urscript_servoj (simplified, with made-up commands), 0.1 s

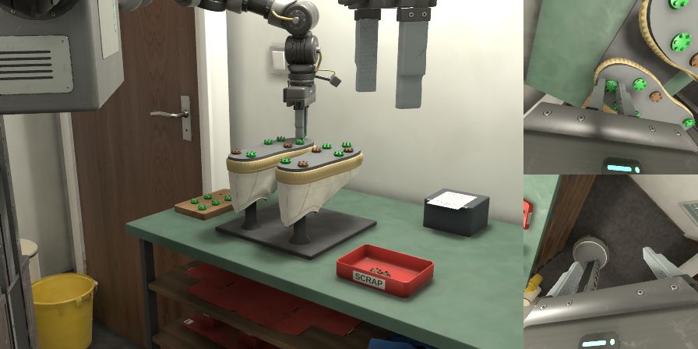R joints -26 141 16 119 -49 30 150, 437 -408 440, 0 0 -100, 0 -100 0, 110. L joints 94 53 -115 78 -70 7 89, 538 492 217, -1 0 -100, -46 -89 1, 21. Torso joints 908. Camera 245 -949 508, 12 96 -26, 99 -13 -2
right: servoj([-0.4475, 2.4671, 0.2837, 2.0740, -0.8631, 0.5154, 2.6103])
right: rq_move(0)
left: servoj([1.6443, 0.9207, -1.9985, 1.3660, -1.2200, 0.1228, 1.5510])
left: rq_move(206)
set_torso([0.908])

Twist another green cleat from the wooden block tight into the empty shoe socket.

left: servoj([1.6310, 0.9173, -1.9978, 1.3587, -1.2078, 0.1197, 1.5483])
left: rq_move(254)
